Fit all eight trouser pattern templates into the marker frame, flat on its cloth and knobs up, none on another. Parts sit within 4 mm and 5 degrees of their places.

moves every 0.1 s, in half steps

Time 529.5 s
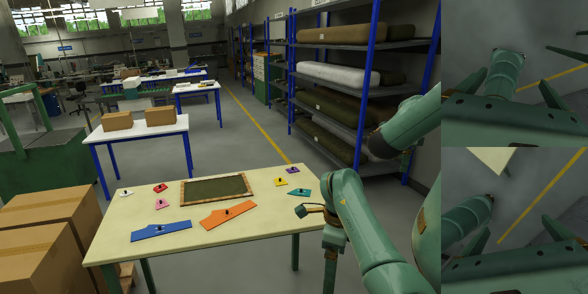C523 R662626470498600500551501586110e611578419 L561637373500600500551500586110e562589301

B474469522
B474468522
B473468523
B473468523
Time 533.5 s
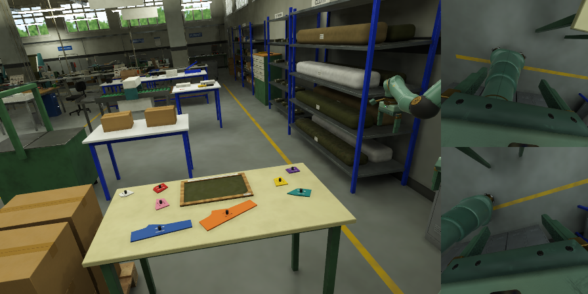C523 R700626563498600499493501600110e688578491 L673637425500600500493500600110e715589366

B490488509
B491489507
B492490507
B493492506
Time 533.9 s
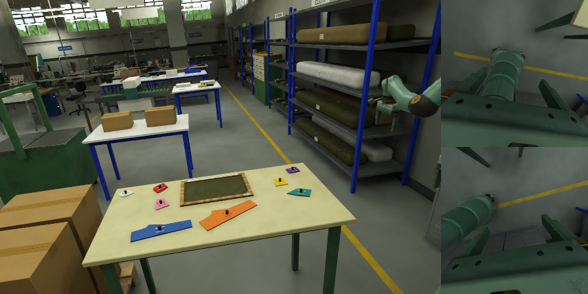C523 R700626567498600499490501600110e690578495 L677637428500600500490500600110e720589371

B494493505
B495494504
B496496503
B497497502
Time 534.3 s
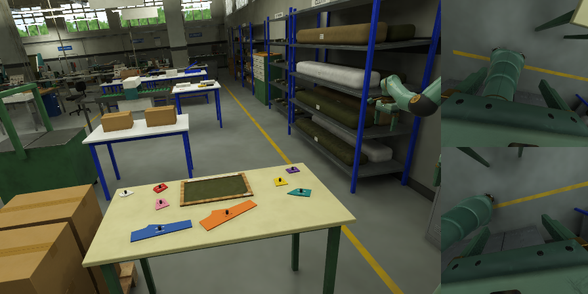C523 R701626569498600499489501599110e691578497 L679637430500600500489500599110e723589373

B498498502
hold
B500499500
B500497500
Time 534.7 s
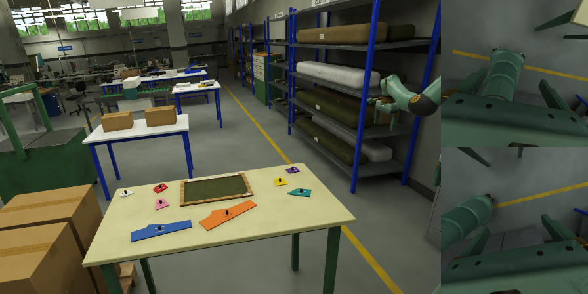C523 R701626569498600499488501599110e691578497 L679637431500600500488500599110e723589374

B500495500
B500493500
B500491500
B500489500
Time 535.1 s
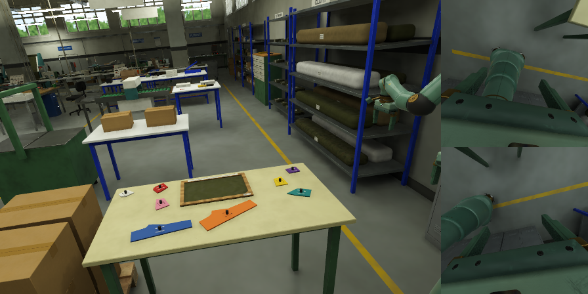C523 R700626572498600499488501599110e691578500 L679637434500600500488500599110e723589377

B500487500
B500484500
B500482499
B500481499
